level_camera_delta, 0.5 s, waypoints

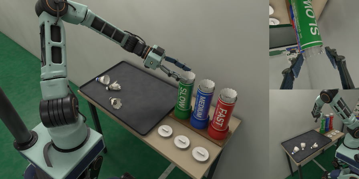R 188 575 748, 85 41 -34, 38 0 93, 72. Camera 845, -4 66 75, 100 6 0

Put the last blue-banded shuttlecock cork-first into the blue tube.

R499495501500500500509
